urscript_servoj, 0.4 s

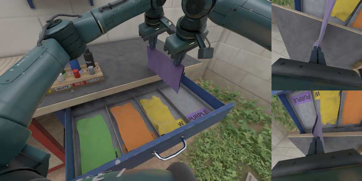R joints 100 12 -75 86 75 -98 26, 523 9 978, 42 5 -91, -66 70 -26, 2. L joints 100 18 -79 61 73 -91 87, 651 129 975, 41 4 -91, -66 70 -27, 2. Torso joints 242. Base. Head 19 41. Camera 109 27 1178, 71 24 -66, 32 -95 0
servoj([1.7388, 0.2119, -1.3077, 1.5094, 1.3140, -1.7046, 0.4471]) # right
rq_move(250) # right
servoj([1.7516, 0.3097, -1.3769, 1.0574, 1.2805, -1.5864, 1.5165]) # left
rq_move(250) # left
set_torso([0.242])
set_base([0.000, 0.000, 0.0000])
set_head([0.3294, 0.7204])

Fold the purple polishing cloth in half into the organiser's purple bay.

servoj([1.7452, 0.3795, -1.3344, 1.6582, 1.2989, -1.7207, 0.4007]) # right
rq_move(255) # right
servoj([1.7439, 0.2132, -1.3829, 1.0477, 1.2645, -1.5120, 1.6322]) # left
rq_move(245) # left
